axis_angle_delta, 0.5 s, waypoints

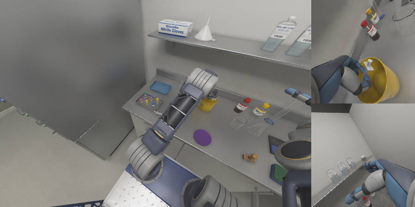R 500 -203 564, 94 32 -6, 33 -94 12, 81, tips 13 -10 103, 18 89 104, 3 90 105, -11 90 102. L 862 -37 128, 0 0 -100, -83 55 0, 2, tips 14 -26 90, 16 -45 91, 5 -37 55, -9 -35 49. Camera 128 40 743, 56 34 -76, 52 -85 0

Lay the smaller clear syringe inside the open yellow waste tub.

right position: 0.0 0.0 0.0; rotation: -0.43 -0.90 0.03 0.1
left position: 0.0 0.0 -7.7; rotation: -0.69 -0.69 0.22 0.2; gripper: 0.0; thumb: 0.0 -0.2 -0.1; index: 0.1 0.3 -0.2; middle: 0.0 0.0 0.0; ring: 0.0 0.0 0.0
